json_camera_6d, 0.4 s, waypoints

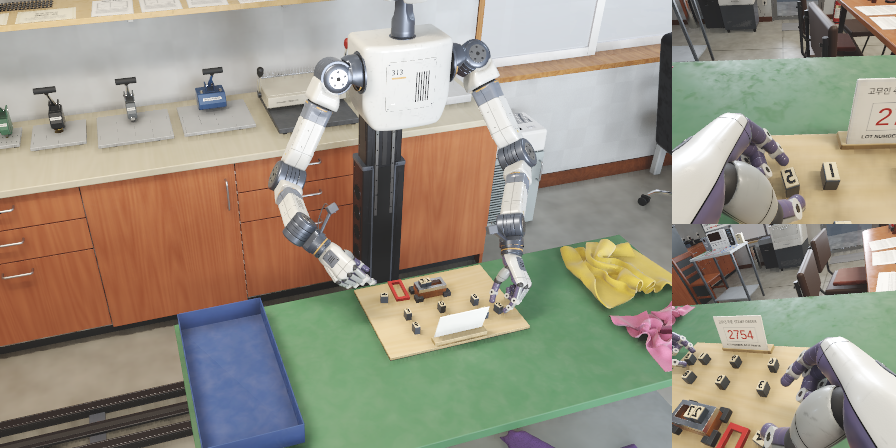R 88 136 1855, 74 41 54, 30 52 -80, 27, tips 15 18 124, 15 76 125, 6 44 74, -10 40 66, -21 39 60. L 448 217 1892, -46 87 20, -56 -45 70, 21, tips 15 -22 124, 15 -72 126, 7 -44 75, -10 -40 66, -21 -39 60. Base. Camera 1260, -1 -84 -55
{"right": {"position": [0.088, 0.136, 1.855], "rotation": [0.607, -0.750, -0.263, 0.299, 0.522, -0.799], "gripper": 0.027, "thumb": [0.015, 0.018, 0.124], "index": [0.015, 0.076, 0.125], "middle": [0.006, 0.044, 0.074], "ring": [-0.010, 0.040, 0.066], "little": [-0.021, 0.039, 0.060]}, "left": {"position": [0.448, 0.217, 1.892], "rotation": [-0.694, -0.209, -0.689, -0.556, -0.451, 0.698], "gripper": 0.021, "thumb": [0.015, -0.022, 0.124], "index": [0.015, -0.072, 0.126], "middle": [0.007, -0.044, 0.075], "ring": [-0.010, -0.040, 0.066], "little": [-0.021, -0.039, 0.060]}, "base": [0.000, 0.000, 0.000]}

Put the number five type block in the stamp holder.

{"right": {"position": [0.088, 0.136, 1.855], "rotation": [0.607, -0.750, -0.263, 0.299, 0.522, -0.799], "gripper": 0.028, "thumb": [0.014, 0.017, 0.124], "index": [0.015, 0.076, 0.125], "middle": [0.006, 0.044, 0.075], "ring": [-0.010, 0.040, 0.067], "little": [-0.021, 0.039, 0.060]}, "left": {"position": [0.448, 0.217, 1.891], "rotation": [-0.694, -0.209, -0.689, -0.556, -0.452, 0.697], "gripper": 0.009, "thumb": [0.015, -0.029, 0.124], "index": [0.015, -0.063, 0.126], "middle": [0.006, -0.044, 0.074], "ring": [-0.010, -0.040, 0.067], "little": [-0.021, -0.039, 0.059]}, "base": [0.000, 0.000, 0.000]}
